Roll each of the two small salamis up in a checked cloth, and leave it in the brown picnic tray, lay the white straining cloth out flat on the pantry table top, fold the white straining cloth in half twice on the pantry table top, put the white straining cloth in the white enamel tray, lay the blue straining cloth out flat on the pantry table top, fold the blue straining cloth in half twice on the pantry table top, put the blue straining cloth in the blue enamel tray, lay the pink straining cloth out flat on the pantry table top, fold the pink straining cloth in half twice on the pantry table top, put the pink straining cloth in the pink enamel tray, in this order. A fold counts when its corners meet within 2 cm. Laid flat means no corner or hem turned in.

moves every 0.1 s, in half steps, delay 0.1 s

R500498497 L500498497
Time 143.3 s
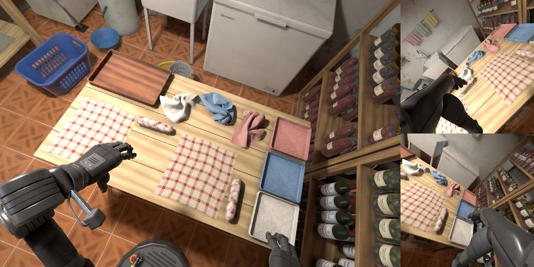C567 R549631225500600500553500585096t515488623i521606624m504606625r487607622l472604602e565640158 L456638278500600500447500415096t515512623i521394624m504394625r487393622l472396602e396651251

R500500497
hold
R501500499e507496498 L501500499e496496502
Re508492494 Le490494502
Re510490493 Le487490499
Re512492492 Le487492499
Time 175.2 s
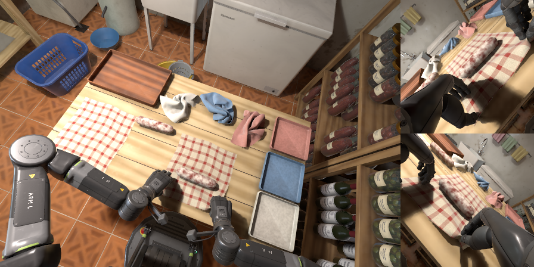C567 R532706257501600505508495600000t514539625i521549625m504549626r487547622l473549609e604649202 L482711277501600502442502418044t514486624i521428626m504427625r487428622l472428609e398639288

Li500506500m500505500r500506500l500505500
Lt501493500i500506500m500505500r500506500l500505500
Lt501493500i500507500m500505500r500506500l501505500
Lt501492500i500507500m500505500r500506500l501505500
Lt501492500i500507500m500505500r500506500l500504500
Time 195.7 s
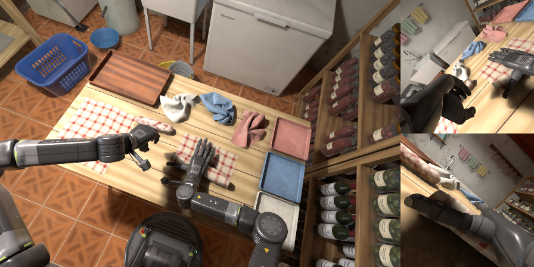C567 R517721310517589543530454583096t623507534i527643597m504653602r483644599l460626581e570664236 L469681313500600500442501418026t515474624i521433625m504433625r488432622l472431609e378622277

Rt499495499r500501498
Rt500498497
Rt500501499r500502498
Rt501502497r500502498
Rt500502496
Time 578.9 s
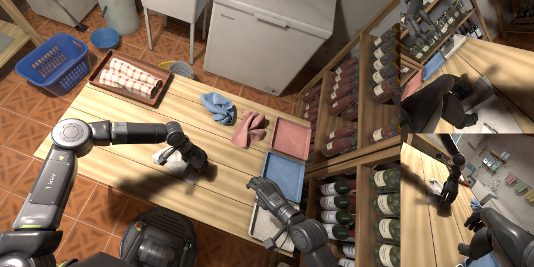C567 R566680267491598519457479588040t515519624i521575625m504574625r488574621l473577609e600634162 L512711300499600500415499553055t515488624i521418625m504418625r488417621l473415609e420640301

L497508500
Li500499500m500499501
hold
hold
Lt500494500i500506500m500505501r500506500l500505500
Lt500488500i500511500m500510501r500511500l500511500
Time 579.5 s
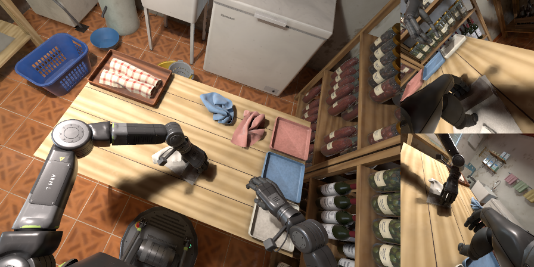C567 R566680267491598519457479588040t515519624i521575625m504574625r488574621l473577609e600634162 L512711300500600500415500553055t515489624i521419625m504419624r488417621l473416609e420641301

Lt500488500i500512500m500511501r500512500l500511500
L494508500t500489500i500512500m500511500r500512500l500511500
Lt500490500i500507500m500510500r500505500l500506500
Lt500491500m500504501r500505500l500505500
Lt500496500i500504500m500504501r500503500l500504500
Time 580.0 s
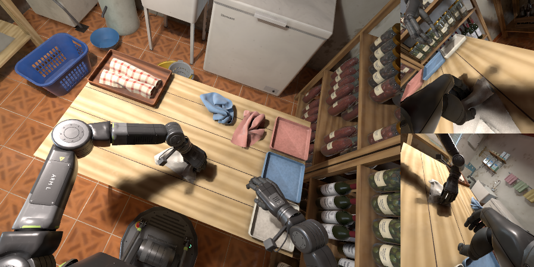C567 R566680267491598519457479588040t515519624i521575625m504574625r488574621l473577609e600634162 L512711300500600501415500553027t515476625i521434625m504434625r488433622l473431609e420641301

Lt500495499r500503500
Lt501495499m500501500r500505500l500506500
Lt501487497i499506498m500503499r500505500
Lt502481494i499509497m500504498r500505500l500504500
Lm500504499
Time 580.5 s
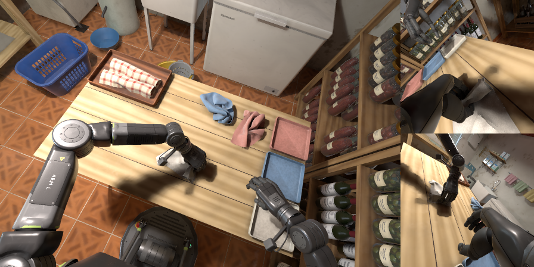C567 R566680267491598519457479588040t515519624i521575625m504574625r488574621l473577609e600634162 L512711300500600500415500553013t515466623i521439624m504438624r488439622l473438609e420641301

Lt501491497r500502500l500502500
Lt500498500i500503500m500501501
Lt500499500i500502500r500501500
Lt500501501r500502500l500502500
Lt501494498i500505499m500503500
Lt501490497i500507498m500504500r500502500
Lt501489496i500508498l500501500
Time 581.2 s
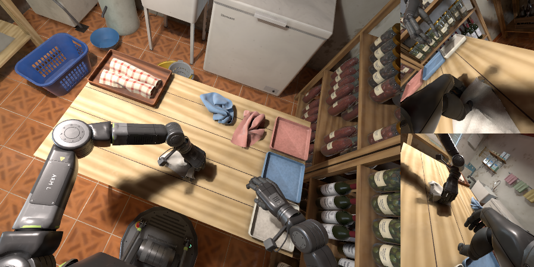C567 R566680267491598519457479588040t515519624i521575625m504574625r488574621l473577609e600634162 L512711300500600500415500553003t516459621i521442624m504441624r488443622l473441609e420641301

Lt501488495i500508497m500504499r500502500l500501500
Li500509497r500502500l500502500
Lt501488495m500504499
hold
Li499509497
Lt501487495r500501500
Lm500504499l500501500
hold
L494504500i499510497r500501499
L494498500
L493488502m501504499r500501500e501484501
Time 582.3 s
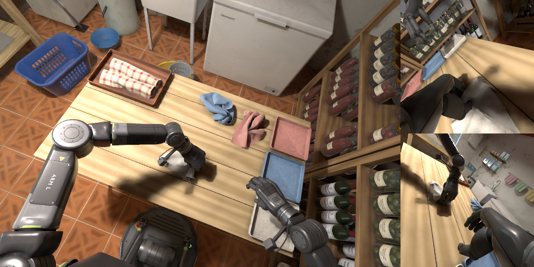C567 R566680267491598519457479588040t515519624i521575625m504574625r488574621l473577609e600634162 L512711300500600500415500553001t516459622i521443625m504443624r488445622l473444609e420641301

L493474505t501486495i500510496m501504499r500502500l500501500
L493464505m500505499
L489464503i500510496
L487464505499498499500t501485494i500511496m500505498l500501500
L486464506497496497500r500501500
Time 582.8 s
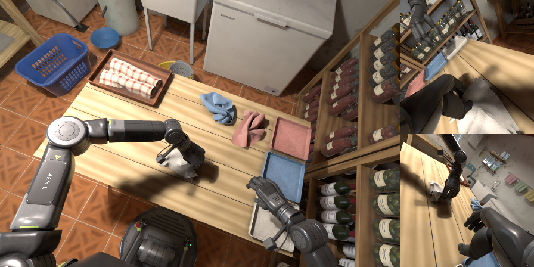C567 R566680267491598519457479588040t515519624i521575625m504574625r488574621l473577609e600634162 L510706301500600500415499553000t516459622i521443625m504444625r488447622l473445609e419636302

L486464506
L485464508500498497500t501485494m500505498
L488466508500498497500
L489474506i499512496
L492482503499498499500r500501500l500501500
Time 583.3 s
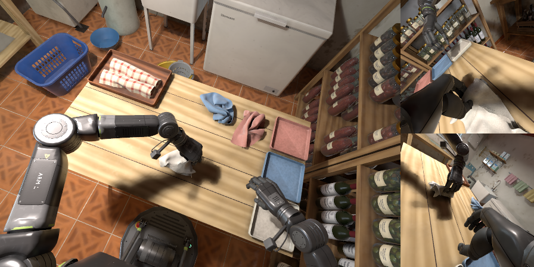C567 R566680267491598519457479588040t515519624i521575625m504574625r488574621l473577609e600634162 L507697303502600499414502551000t516458622i522443625m504444625r487448622l473446609e414633302

hold
Lt501484494m501506498
hold
Lr500501500
Lt501483493i498513495m500506497l500501500
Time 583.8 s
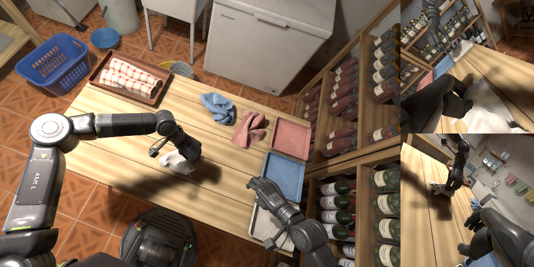C567 R566680267491598519457479588040t515519624i521575625m504574625r488574621l473577609e600634162 L507695303502600499413503550000t516459623i522443626m504444625r487448622l473447609e412632302

hold
L493490502e497488500
L486476503500498500500
L478460509500496500500
L472450512500494500500
L469446515500494500500
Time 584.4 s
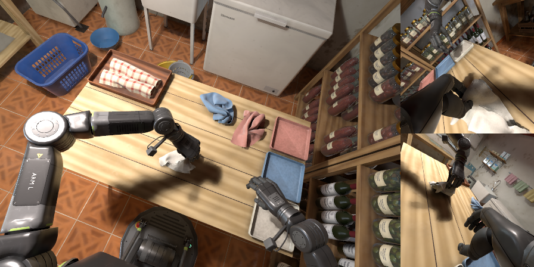C567 R566680267491598519457479588040t515519624i521575625m504574625r488574621l473577609e600634162 L505691304502600499413502549000t516458623i520443626m504444625r487449622l473448609e410629302

L468442514500492500500
L468442514500492500500e470466494
L468440514500494500500e470466491
L469444515500494500500e473470491
L468446514500494500500
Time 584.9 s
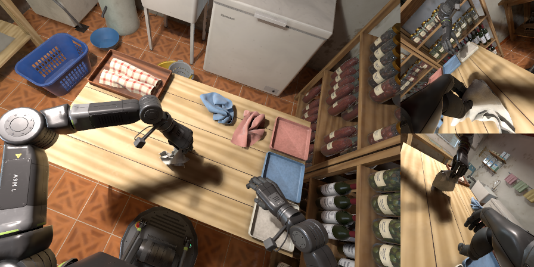C567 R566680267491598519457479588040t515519624i521575625m504574625r488574621l473577609e600634162 L497677308502600499410502543000t516458623i520443626m504444625r487449622l473448609e402622300

L468444514500494503500
L465444514500494503500
L467444515
L467444515501496501500
L467444515500494503500e481472488
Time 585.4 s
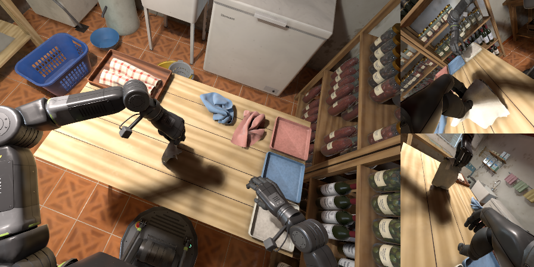C567 R566680267491598519457479588040t515519624i521575625m504574625r488574621l473577609e600634162 L489663312501600499408501539000t516458623i520443626m504444625r487449622l473448609e396616298

L467444513500494503500e484470488
L471452511501496501500
L479464508501496501500
L487480505
hold
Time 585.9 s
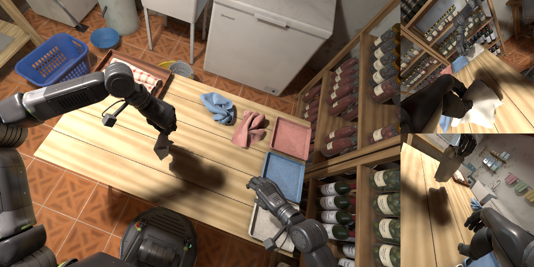C567 R566680267491598519457479588040t515519624i521575625m504574625r488574621l473577609e600634162 L482651316500600500406500535000t516458623i520443626m504444625r487449622l473448609e391611295

hold
L497498500
hold
hold
hold
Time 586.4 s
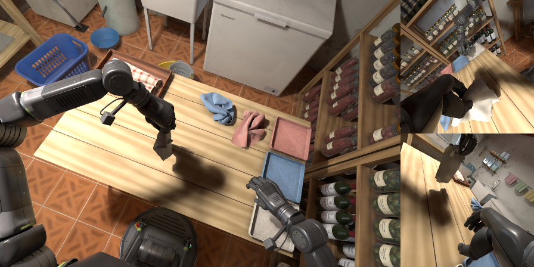C567 R566680267491598519457479588040t515519624i521575625m504574625r488574621l473577609e600634162 L482650316499600500406499534000t516458623i520443626m504444625r487449622l473448609e391610295

hold
hold
hold
hold
hold
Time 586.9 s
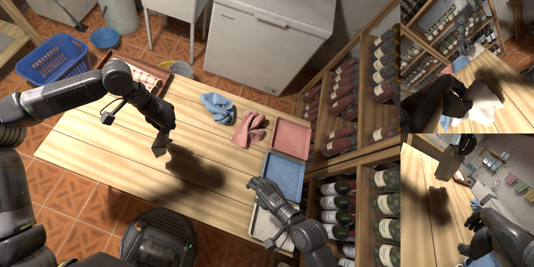C567 R566680267491598519457479588040t515519624i521575625m504574625r488574621l473577609e600634162 L482650316499600500406499534000t516458623i520443626m504444625r487449622l473448609e391610295

hold
hold
hold
hold
hold
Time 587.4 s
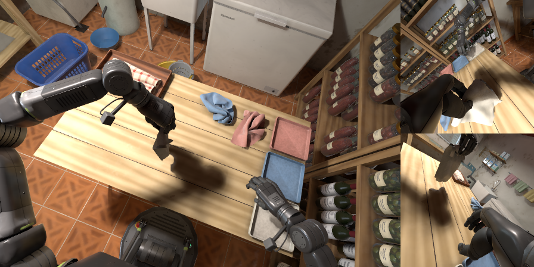C567 R566680267491598519457479588040t515519624i521575625m504574625r488574621l473577609e600634162 L482650316499600500406499534000t516458623i520443626m504444625r487449622l473448609e391610295

hold
hold
hold
hold
hold
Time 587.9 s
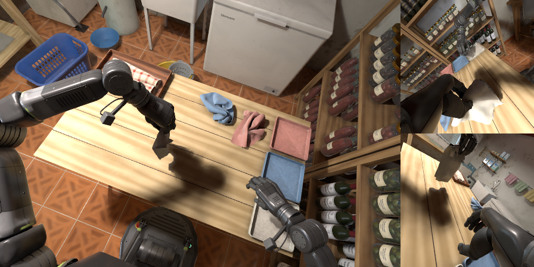C567 R566680267491598519457479588040t515519624i521575625m504574625r488574621l473577609e600634162 L482650316499600500406499534000t516458623i520443626m504444625r487449622l473448609e391610295

hold
hold
hold
hold
hold
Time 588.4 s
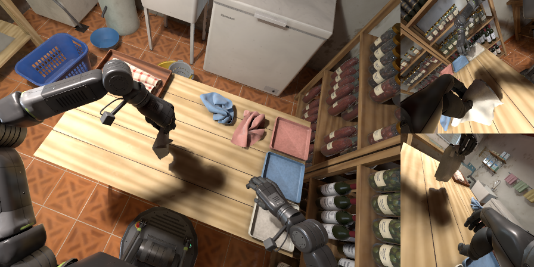C567 R566680267491598519457479588040t515519624i521575625m504574625r488574621l473577609e600634162 L482650316499600500406499534000t516458623i520443626m504444625r487449622l473448609e391610295

hold
hold
hold
hold
hold
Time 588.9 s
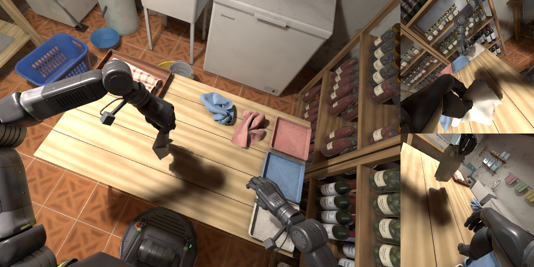C567 R566680267491598519457479588040t515519624i521575625m504574625r488574621l473577609e600634162 L482650316499600500406499534000t516458623i520443626m504444625r487449622l473448609e391610295

hold
hold
hold
hold
hold
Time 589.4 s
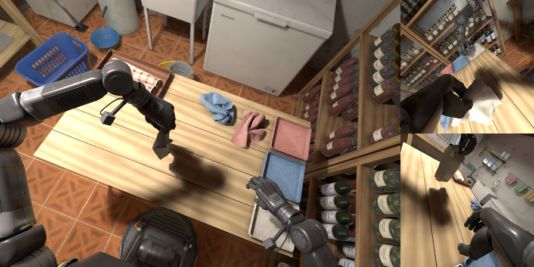C567 R566680267491598519457479588040t515519624i521575625m504574625r488574621l473577609e600634162 L482650316499600500406499534000t516458623i520443626m504444625r487449622l473448609e391610295

hold
hold
L501510499
L504524498
L507538495
L510544495
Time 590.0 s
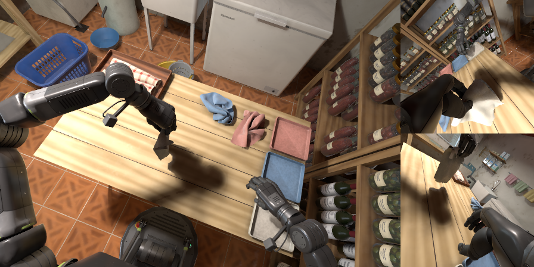C567 R566680267491598519457479588040t515519624i521575625m504574625r488574621l473577609e600634162 L483653316499600500406499534000t516458623i520443626m504444625r487449622l473448609e392612296

L514544494e509510505
L518542492501500501500
L524540489503500503500
L525542488502500504500
L528538488502500504500
